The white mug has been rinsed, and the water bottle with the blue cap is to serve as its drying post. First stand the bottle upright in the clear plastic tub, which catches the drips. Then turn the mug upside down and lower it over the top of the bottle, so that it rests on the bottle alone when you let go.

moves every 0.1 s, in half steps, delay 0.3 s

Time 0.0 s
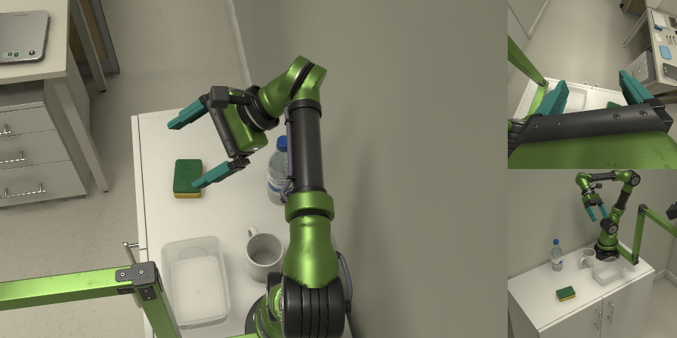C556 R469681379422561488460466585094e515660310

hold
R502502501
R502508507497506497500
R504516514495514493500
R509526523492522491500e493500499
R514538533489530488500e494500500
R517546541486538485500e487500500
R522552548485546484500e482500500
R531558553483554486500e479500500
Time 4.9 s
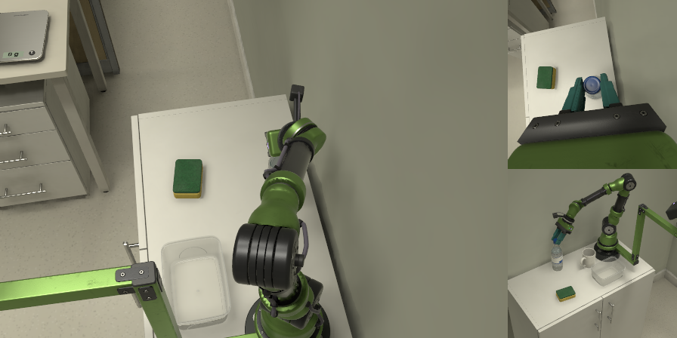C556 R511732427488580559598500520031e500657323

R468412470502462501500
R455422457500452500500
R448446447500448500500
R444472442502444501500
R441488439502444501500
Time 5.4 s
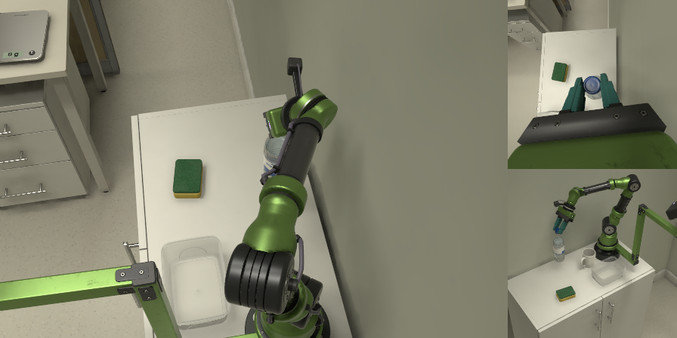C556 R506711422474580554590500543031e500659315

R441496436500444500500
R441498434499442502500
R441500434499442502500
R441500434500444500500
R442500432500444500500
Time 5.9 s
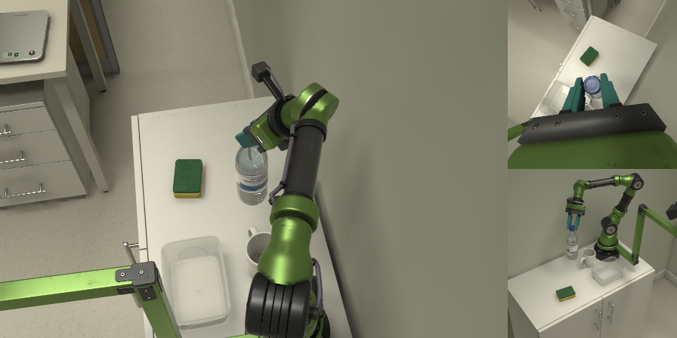C556 R490705406451580535557499582031e508661309

R442502429499444502500
R444506431499444502500
R447510433499448502500
R453514438500452500500
R461516451500460500500
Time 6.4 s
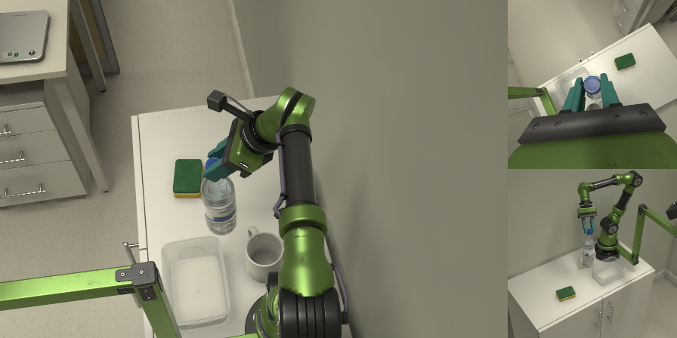C556 R474706387440580504507500600031e516662307

R470514461499468502500
R479510472499478502500
R487506484500486500500
R495502493
hold
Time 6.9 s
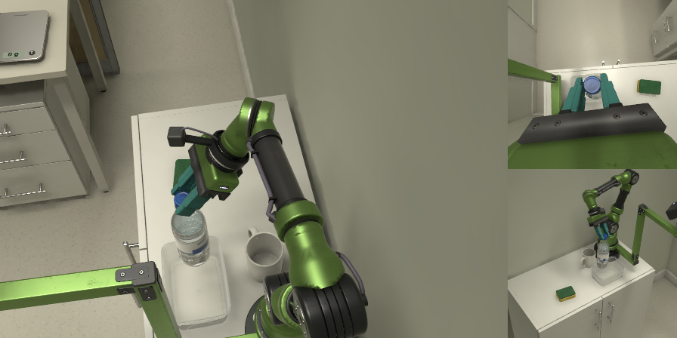C556 R463710372443580480467500594031e521661310

R500498500
hold
R500500500
R500508500
R500522500
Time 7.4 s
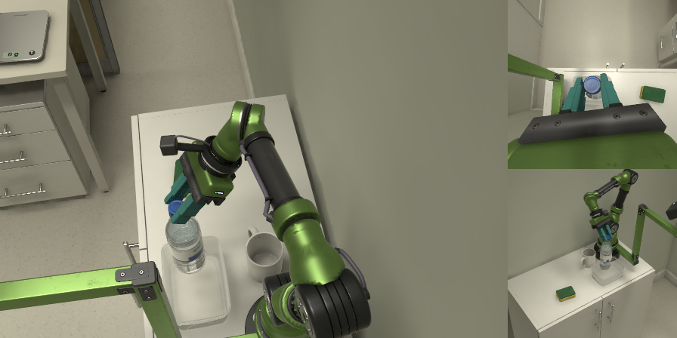C556 R462711371444580479464500593031e521661310

R500540500
R502554501
R502556501
R500550500
R500544500
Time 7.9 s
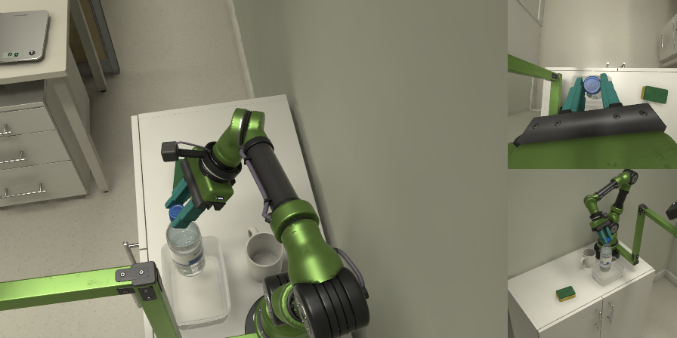C556 R462718371444580479464500593031e520660311

R503538500
R503530500
R500522500
R500514500
R500506500
